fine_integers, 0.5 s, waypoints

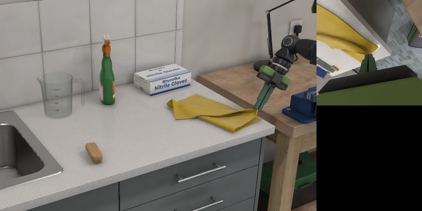R 604 -162 970, 36 44 -82, -88 -13 -45, 2. Camera 572 1633 1777, 20 -89 -42, -97 -23 2
60376,-16220,96952,-20002,15613,-130,245

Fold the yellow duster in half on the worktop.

59781,-16607,95905,-20605,16077,-117,284
